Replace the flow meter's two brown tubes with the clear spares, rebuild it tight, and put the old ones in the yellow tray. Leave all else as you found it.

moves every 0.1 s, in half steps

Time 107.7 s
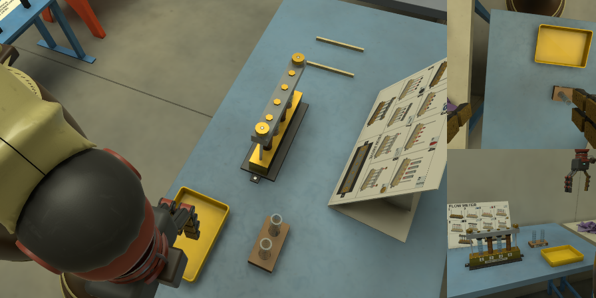C559 R473624271500600500529500596132e408485315

R498498502500500500460
R503500515500508500460
R514504535500518500460
R526510561500532500500
R536516584500544500500
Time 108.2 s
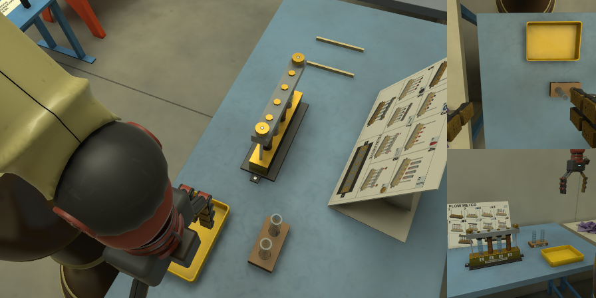C559 R477626279499600500545500589125e409485317

R542520595500550498460
R545520599500552498460
R543520599502552498460
R544520597502552498460
R544520597502554498460
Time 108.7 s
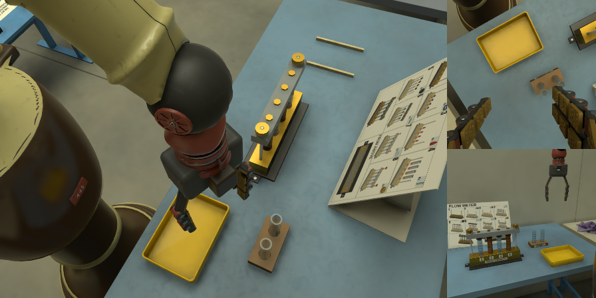C559 R488631302499600499578501563088e417488326

R544520597502554498460
R544520597502554498500
R544520597502552498500
R544520597502552498500
R544520595500554498500
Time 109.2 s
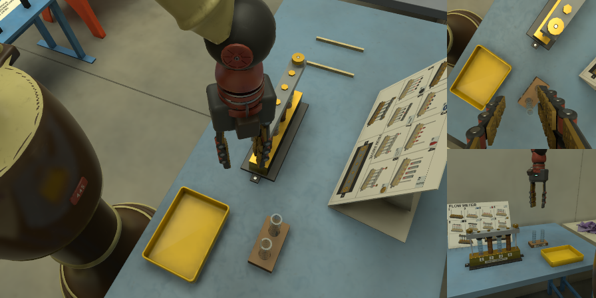C559 R502638330499600499599501515048e427493336

R544520595500554498500
R542520595502554498500
R542522593503554496500
R539524588503554496500
R529530566502546498500
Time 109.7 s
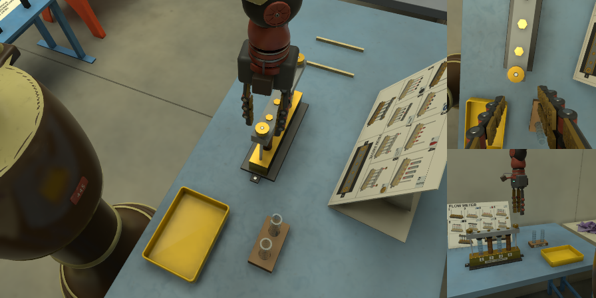C559 R512644352499600499596500471048e437500347

R516536535502536498500
R504530511502522498500
hold
hold
R496494497500500498500
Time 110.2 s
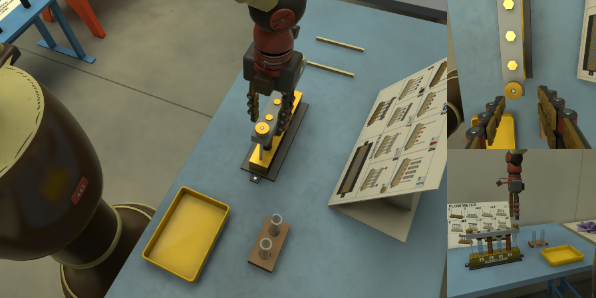C559 R515649356499600500589500455048e441504349

R498498500
hold
hold
hold
R496494497
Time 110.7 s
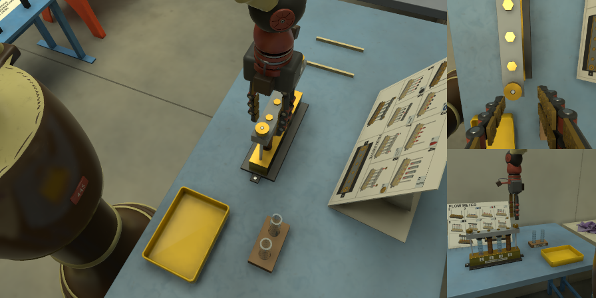C559 R515650357500600500589500455048e442505350

R494492497
R494492497
hold
R496496497
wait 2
R493504503500514500500
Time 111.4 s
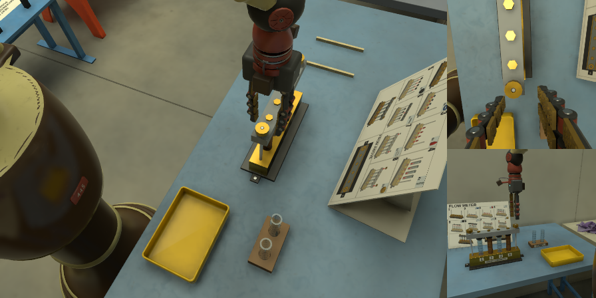C559 R515649356500600500589500455048e441504349

R491512506500536500500
R486522512500554500500
R485526516500564498500
R486528512500566498500
R493526505502562498475
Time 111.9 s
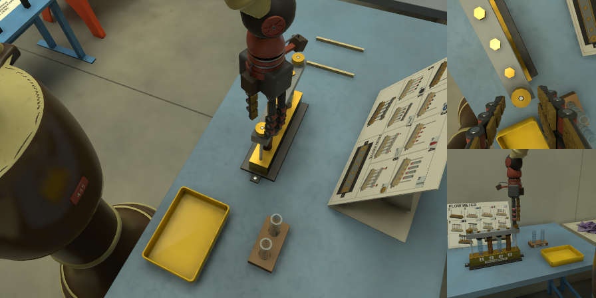C559 R512655359500600499560500420048e443507351

R496524497502552500500
R499518496500540500500
R496510497500524500500
hold
hold
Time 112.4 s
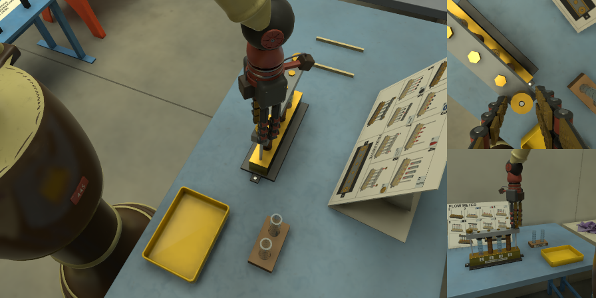C559 R512660359499600500533500406038e445509351

hold
hold
hold
R498496500500454500492
R498496500500408500500
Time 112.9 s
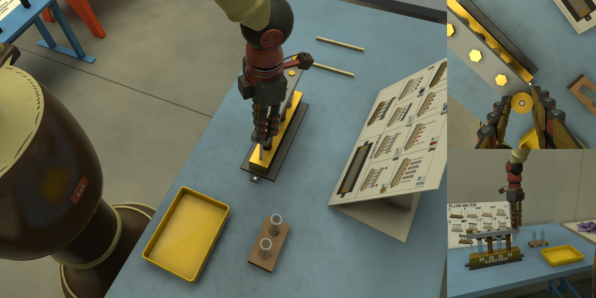C559 R512660359500600500543500410029e445509351

R498496500500384500500
R498496500500384498500
R498496500500382498500
R498496500500382500500
R498496500500384500500
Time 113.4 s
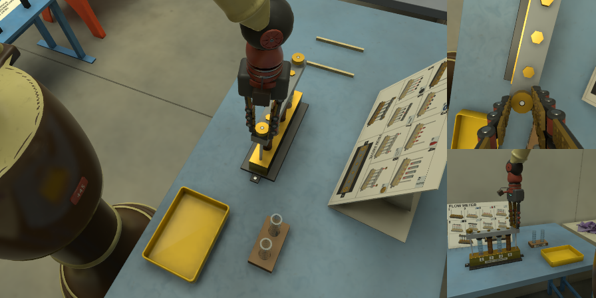C559 R512660359500600500600500491029e445509351

R498496500500384500500
R498496500500382500500
R498496502500382500500
R498496502500384500500
R498496502500384500500
